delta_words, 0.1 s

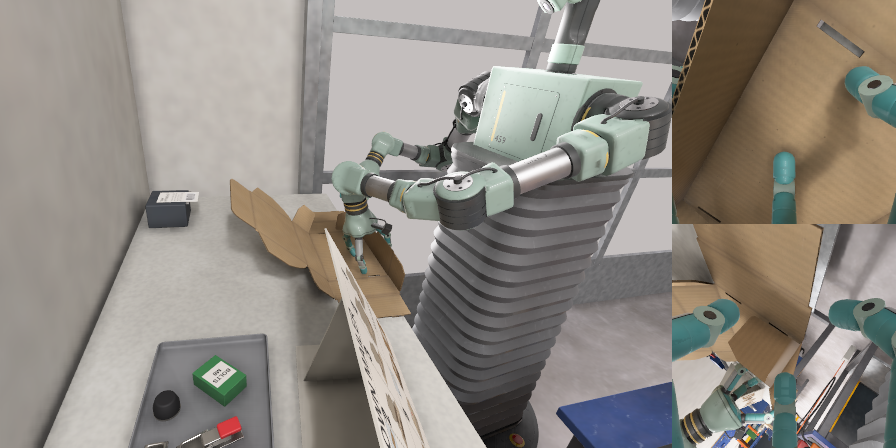R 101 485 1169, -39 72 -58, 92 36 -18, 68, tips 0 -42 146, 36 22 147, -36 22 147. L 127 524 869, 29 96 7, -21 14 -97, 87, tips 0 53 147, 49 -28 146, -39 -22 146. Base. Camera 549, 4 44 90, 100 -8 0

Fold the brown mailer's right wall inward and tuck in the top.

R right 3 down 31 away 16 tipnear 1 cw 11 tipleft 1 close 1t500501500i500500500m500499500 L right 2 down 8 tipaway 1 tipright 1 open 1t500500501i498501500m496497501 B500500500
